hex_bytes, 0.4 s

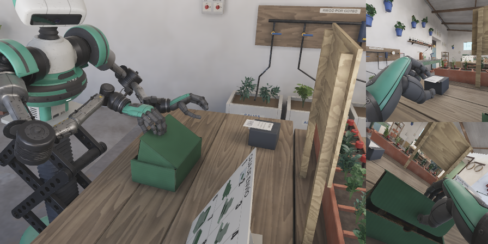R -92 482 997, 45 87 -19, 81 -49 -33, 47, tips 15 14 124, 21 76 125, 4 76 125, -12 74 122, -28 72 109. L 77 485 1194, 80 46 -38, -59 67 -44, 33, tips 15 -23 124, 21 -71 125, 4 -71 125, -13 -71 122, -28 -73 110. Base. Camera 1406, 0 41 91, 100 0 0

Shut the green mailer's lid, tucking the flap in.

8027558806897FB7F6AB07F87D180D80180E80C7FF80E808800800800800800800800800800800800800A6B800800800800800800800800800800800800800800800800800800
